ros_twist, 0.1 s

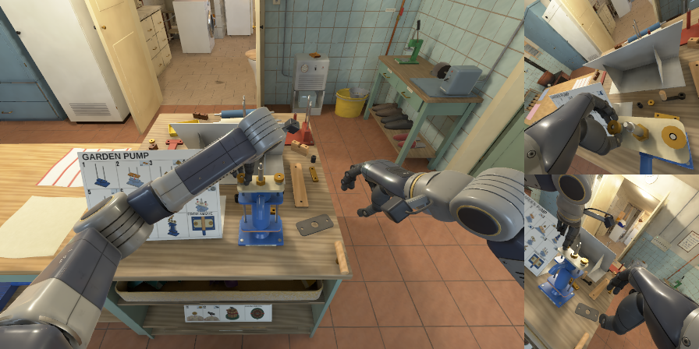R 458 -198 330, 25 19 -95, 92 26 29, 46, tips 15 16 124, 24 77 126, 6 78 125, -10 40 66, -21 39 59. L 588 54 268, 0 0 -100, -81 -58 0, 25, tips 15 -26 124, 24 -65 126, 6 -67 125, -10 -41 66, -22 -39 59. Base. Head 0 43. Camera 117 -1 717, 73 0 -68, 0 -100 0

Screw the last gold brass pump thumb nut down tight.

right_twist: {linear: {x: 0.000, y: 0.000, z: 0.000}, angular: {x: 0.00, y: 0.00, z: 0.00}}
right_gripper: {position: 0.046}
right_thumb: {thumb_x: 0.000, thumb_y: 0.000, thumb_z: 0.000}
right_index: {index_x: 0.000, index_y: 0.000, index_z: 0.000}
right_middle: {middle_x: 0.000, middle_y: 0.000, middle_z: 0.000}
right_ring: {ring_x: 0.000, ring_y: 0.000, ring_z: 0.000}
right_little: {little_x: 0.000, little_y: 0.000, little_z: 0.000}
left_twist: {linear: {x: 0.000, y: 0.000, z: 0.000}, angular: {x: 0.00, y: 0.00, z: 0.00}}
left_gripper: {position: 0.015}
left_thumb: {thumb_x: 0.000, thumb_y: -0.110, thumb_z: -0.017}
left_index: {index_x: -0.007, index_y: 0.069, index_z: -0.016}
left_middle: {middle_x: 0.000, middle_y: 0.000, middle_z: 0.000}
left_ring: {ring_x: 0.000, ring_y: 0.000, ring_z: -0.012}
left_little: {little_x: 0.000, little_y: 0.000, little_z: 0.000}
cmd_vel: {linear: {x: 0.000, y: 0.000}, angular: {z: 0.00}}
head: {pan: 0.00, tilt: 0.00}
